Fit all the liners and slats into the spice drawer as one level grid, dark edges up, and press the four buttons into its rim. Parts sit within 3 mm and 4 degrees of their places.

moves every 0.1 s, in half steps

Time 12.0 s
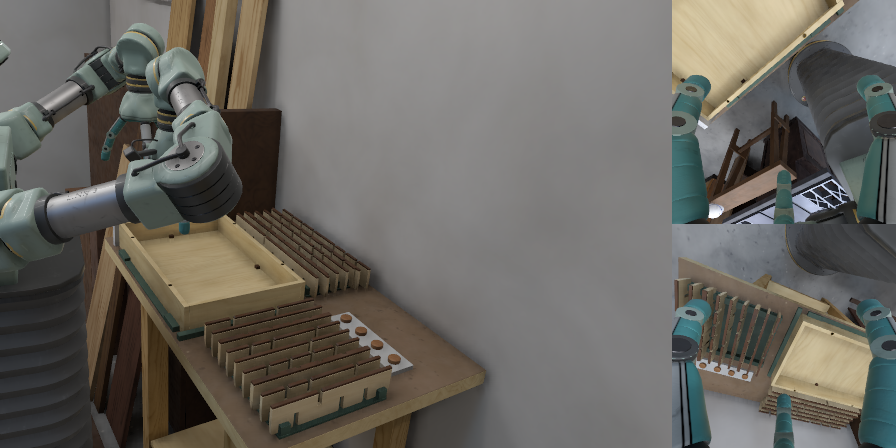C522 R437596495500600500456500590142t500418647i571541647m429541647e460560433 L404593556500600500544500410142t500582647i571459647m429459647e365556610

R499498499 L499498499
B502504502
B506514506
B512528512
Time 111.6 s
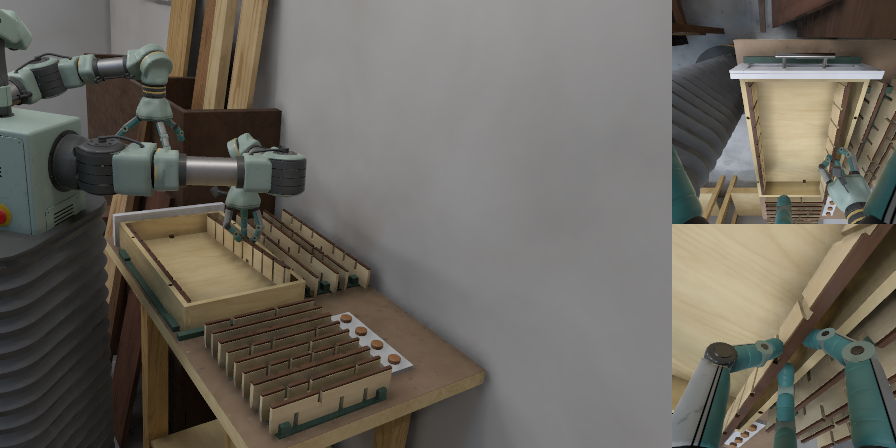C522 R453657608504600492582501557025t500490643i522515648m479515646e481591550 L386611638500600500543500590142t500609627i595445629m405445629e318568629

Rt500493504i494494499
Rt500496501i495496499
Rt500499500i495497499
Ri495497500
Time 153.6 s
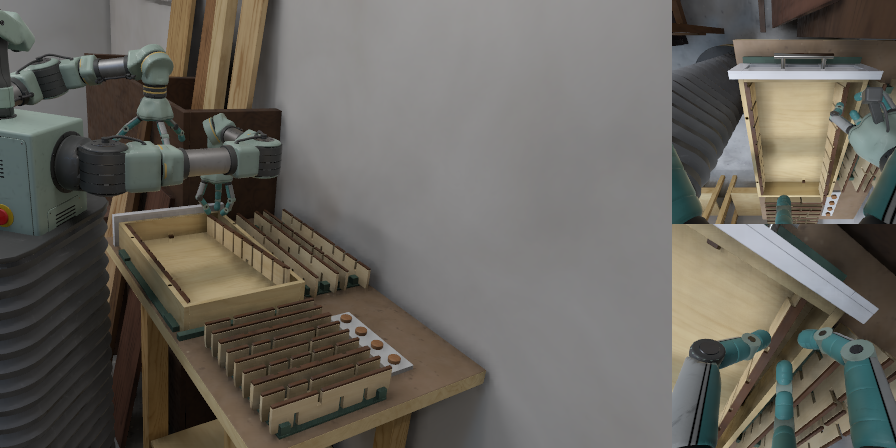C522 R428653648500600500582500558032t500477646i521512646m480512646e464593587 L386612638500600500543500590142t500609627i595445629m405445629e318568630

R497488500
hold
hold
R497496497
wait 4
R499498499
hold
hold
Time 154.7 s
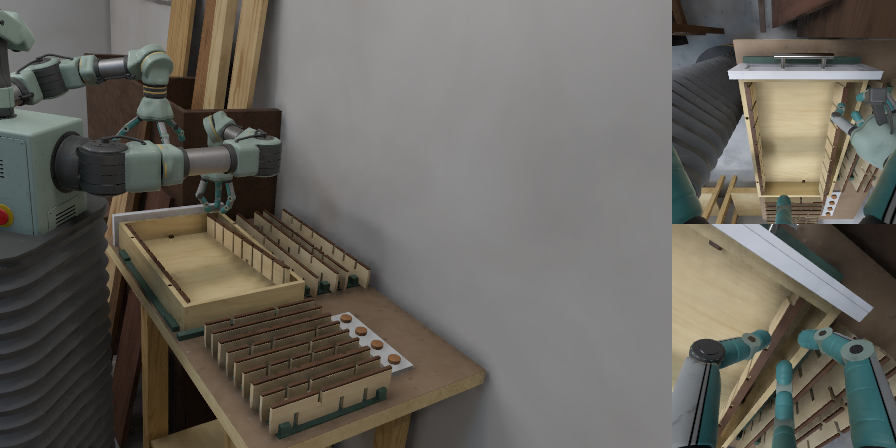C522 R428652648500600500582500558031t500477646i521512646m480512646e464592587 L386611638500600500543500590142t500609627i595445629m405445629e318568630

R504496487t500505500i497498500m504497500
R513494476
R525492458t500505500i497498500
R534490443500502500500t500505500i496498500m504498500
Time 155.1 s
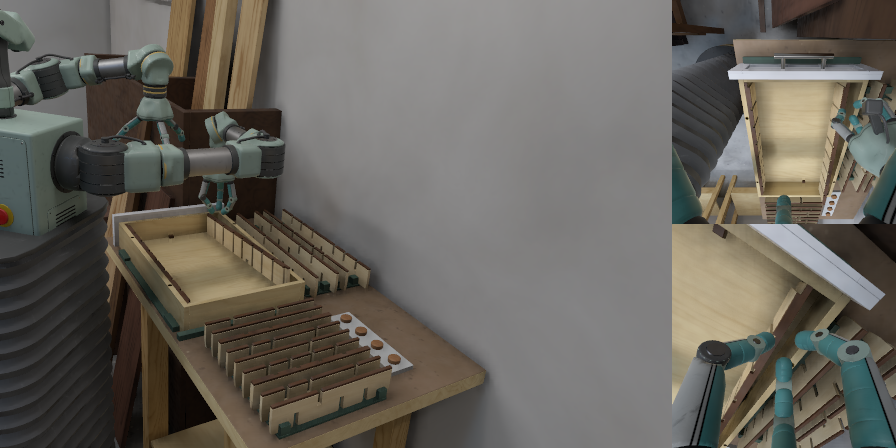C522 R430652645500600500582500558024t500481646i518511646m483510646e466592584 L386612639500600500543500590142t500609627i595445629m405445629e318568630

R545488429t500505500i496498500m504498500
R551484421499502499500t500505500i496498500m504498500
R555484416t500505500i496497500m504498500
R556484415t500505500i496497500m504498500
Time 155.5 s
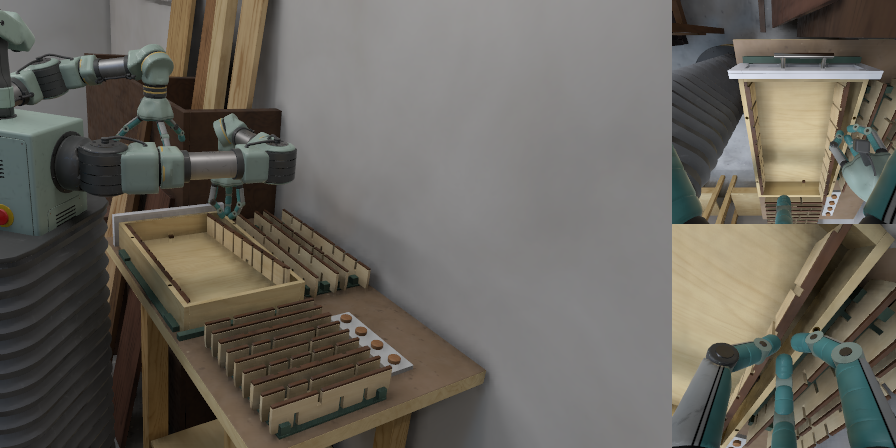C522 R438650633500600500582500557013t500487646i514508646m487508646e474591572 L387611638500600500543500590142t500609627i595445629m405445629e318568630

R558488414t500505500i496497500m504497500
R559492409t500505500i496498500m504497500
R559494407t500505500i496498500m504497500
R561496405t500504500i496498500m505498500
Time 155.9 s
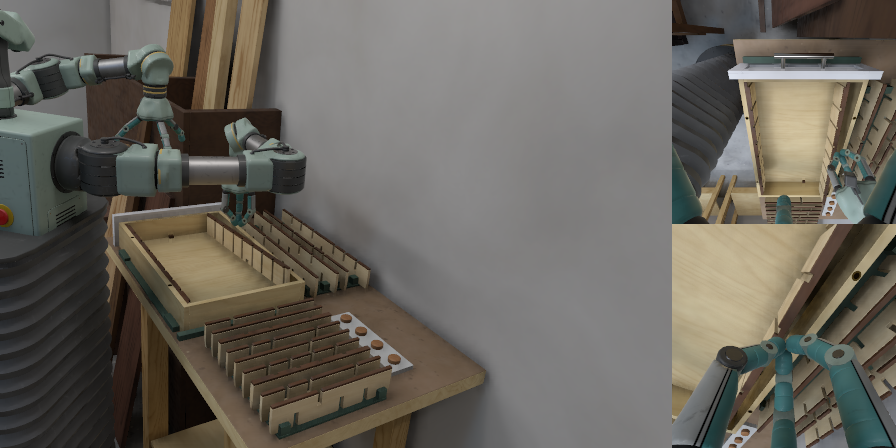C522 R448649618500600500582500557003t500493647i510506647m491505647e480591555 L386611638500600500543500590142t500609627i595445629m405445629e318568630

R562492407i496497500m505497500
R562492409i495497500
R559490412t500505498i496497498m505496497
R555490414t500513493i485491490m516490489
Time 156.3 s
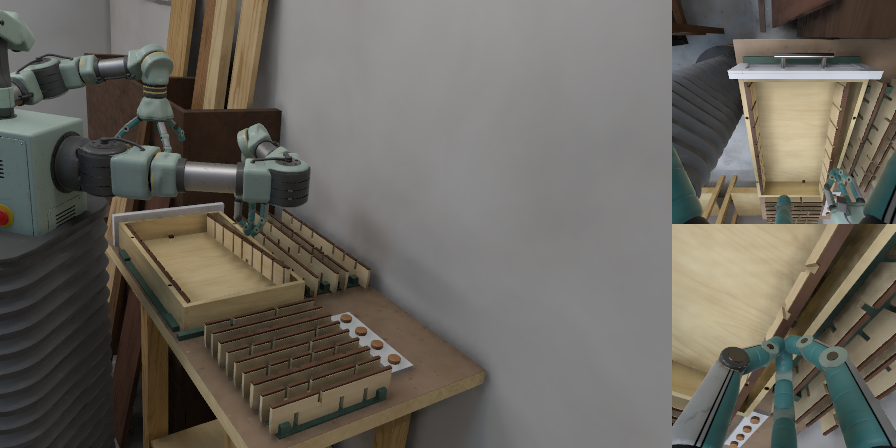C522 R460648600500600500582500557000t500494648i507504648m493504648e483591536 L386611638500600500543500590142t500609627i595445629m405445629e318568630

R554488412t500520488i478487483m524486482
R555488411t500528480i469482471m533481469
R558490411m532481470
R559490409
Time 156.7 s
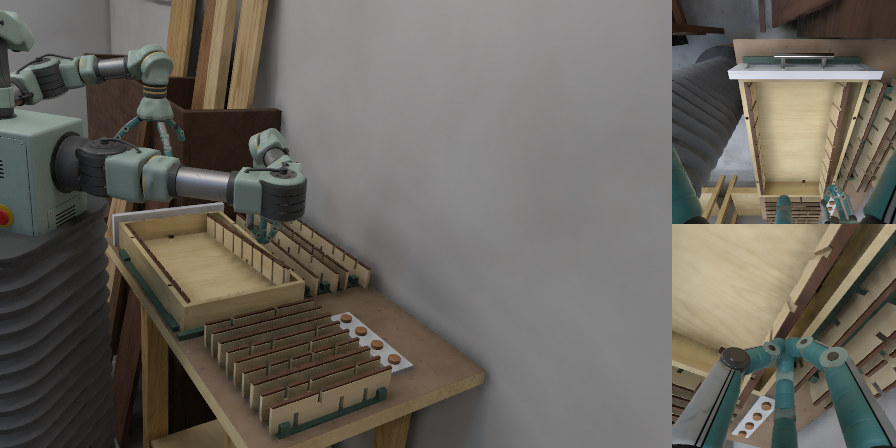C522 R469647587500600500582500557000t500496647i506504646m495504647e482592518 L386611638500600500543500590142t500609627i595445629m405445629e318568630

R558490411
R558490414
R551492421
R544494428
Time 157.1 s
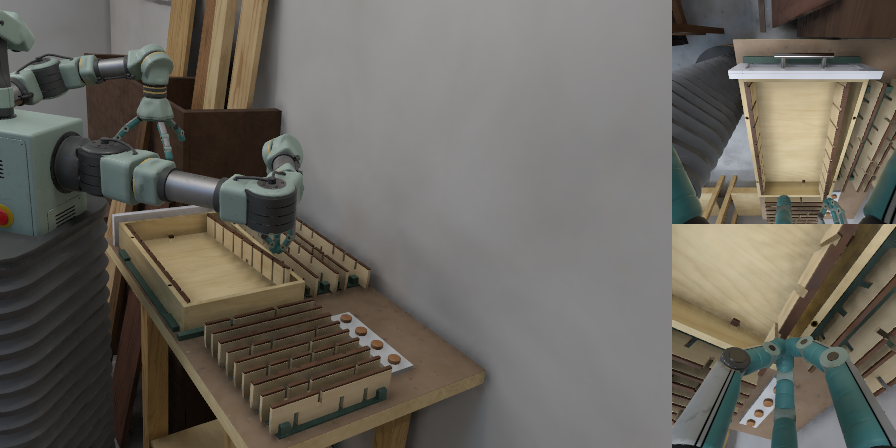C522 R479645573500600500582500557000t500496646i505504646m495504647e479592502 L386611638500600500543500590142t500609627i595445629m405445629e318569630

R532496442
R524496456
R514496475
R504496487e499506496
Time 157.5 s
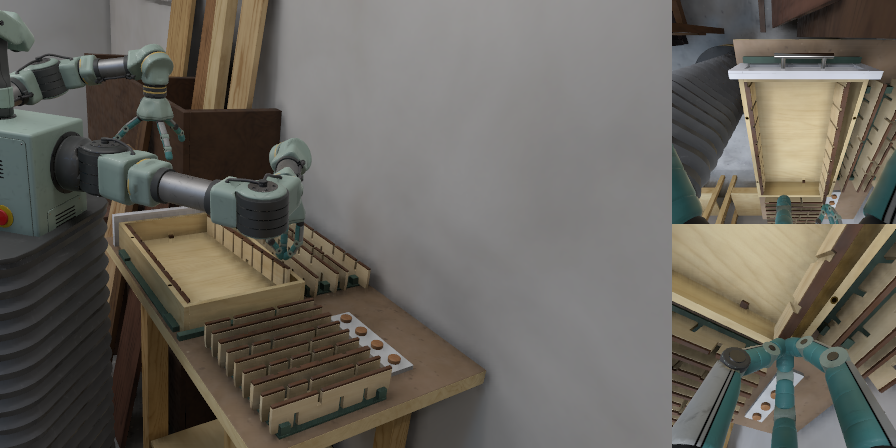C522 R484645564500600500582500557000t500496646i505504646m495504647e476592495 L386611638500600500543500590142t500609627i595445629m405445629e318569630

hold
hold
hold
hold
hold
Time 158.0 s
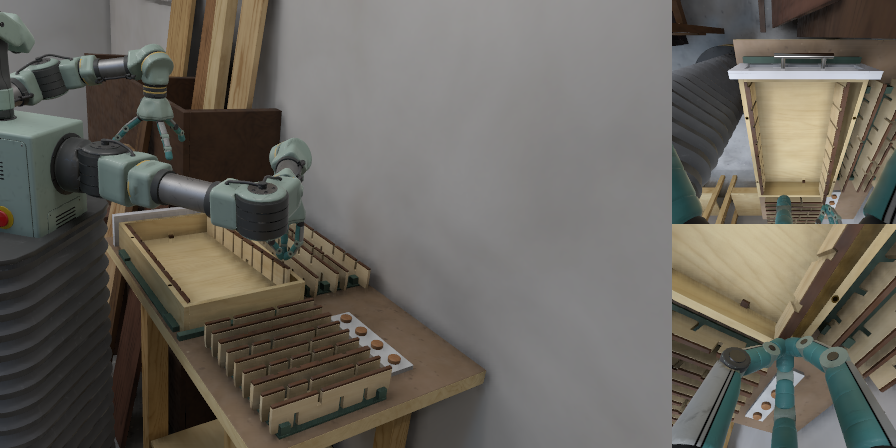C522 R484645564500600500582500557000t500496646i505504646m495504647e476593494 L386611638500600500543500590142t500609627i595445629m405445629e318569629

R499500499
hold
R500502500
R500504500
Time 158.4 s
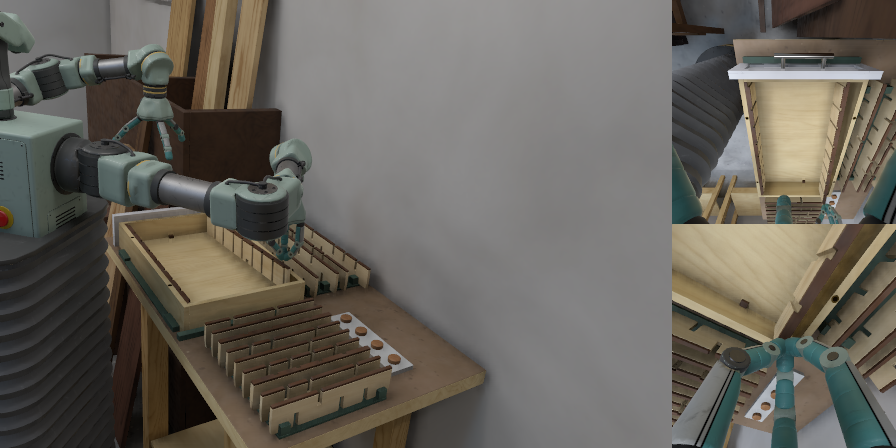C522 R484646564500600500582500557000t500496646i505504646m495504647e476593494 L386611638500600500543500590142t500609627i595445629m405445629e318569629

R497506500
R496506499
R496504499
R499504499
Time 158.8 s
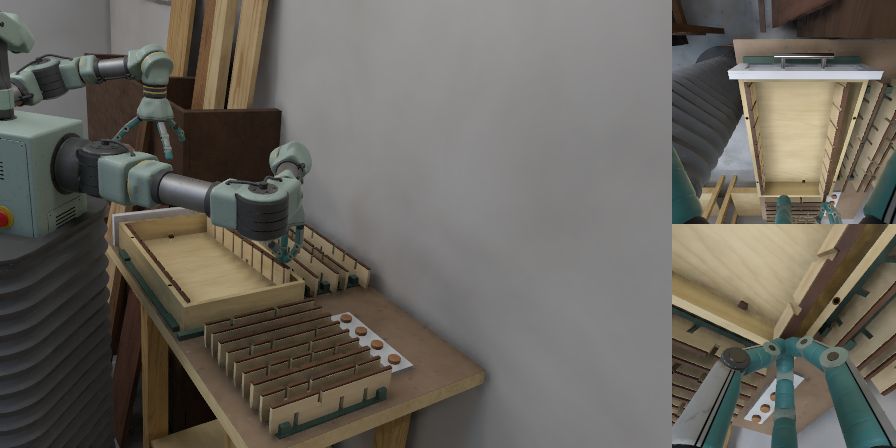C522 R484647565500600500582500557000t500496646i505504646m495504647e476593495 L386611638500600500543500590142t500609627i595445629m405445629e318569629

R499506499
R499506499
R497506497
R499506499
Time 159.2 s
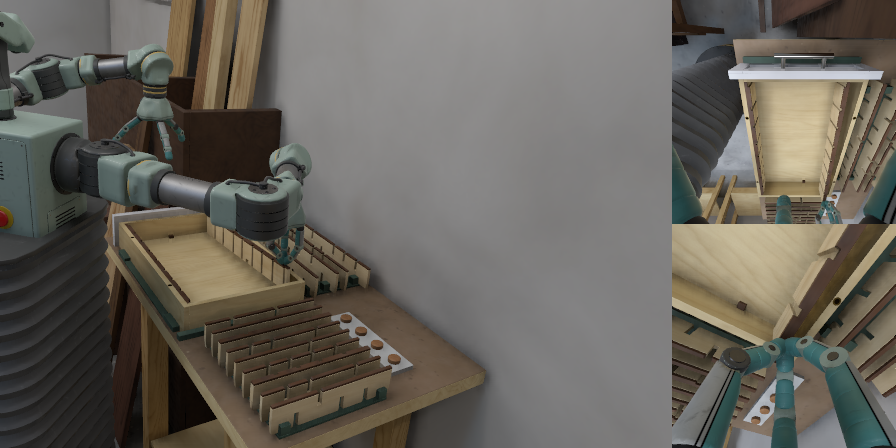C522 R484648565501600500582500557000t500496647i506504646m495504647e476593495 L386611638500600500543500590142t500609627i595445629m405445629e318569629

R497508497
hold
R497512497
R497514497
R497516497
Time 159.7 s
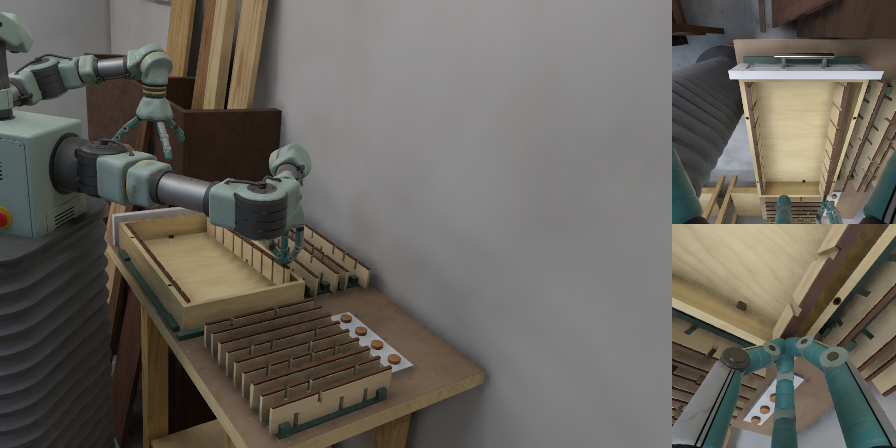C522 R484648565501600500582499557000t500496646i506504646m495504646e476593495 L386611638500600500543500590142t500609627i595445629m405445629e318569629

R497518497
R497522497
R496524496
R499526496
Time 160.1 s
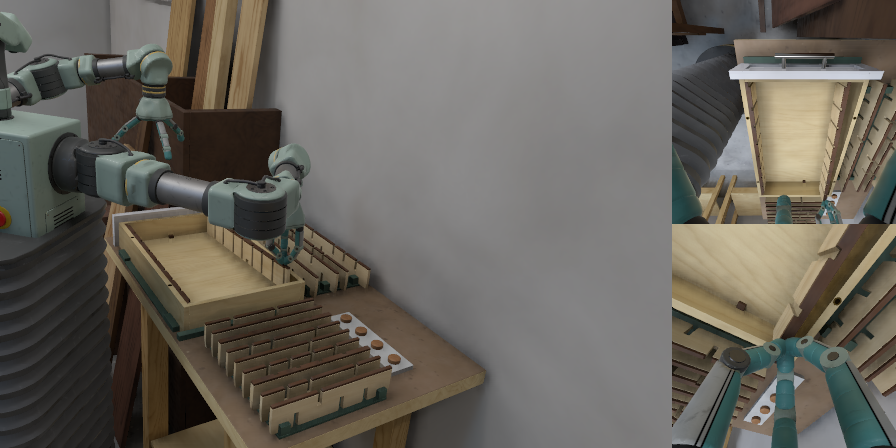C522 R484648564501600500582499557000t500496646i506504646m495505646e476593495 L386611638500600500543500590142t500609627i595445629m405445629e318569629

R499528496t500525482m531480472
hold
R499530496
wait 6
R499532496
hold
R499534496
R499536496
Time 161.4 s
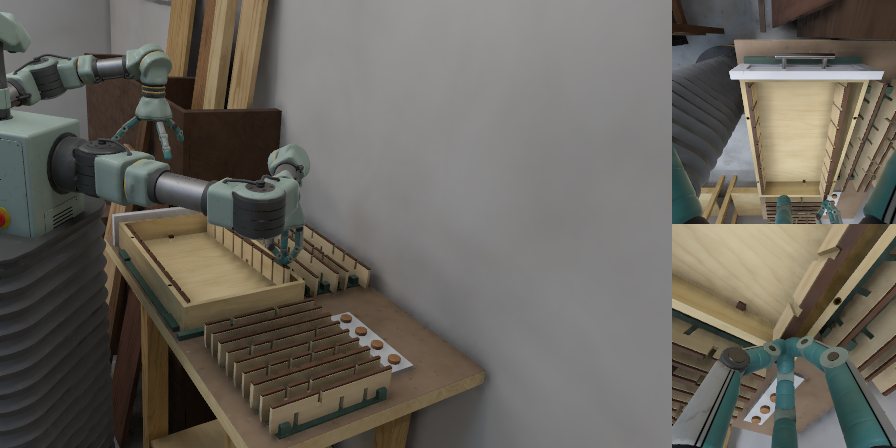C522 R484649564502600500583498556000t500496646i506504646m495505646e476593495 L386611638500600500543499590142t500609627i595445629m405445629e319569629

hold
R499538496
R499540496
hold
R500540497
hold
Ri470481473
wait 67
R500536497
R499534499
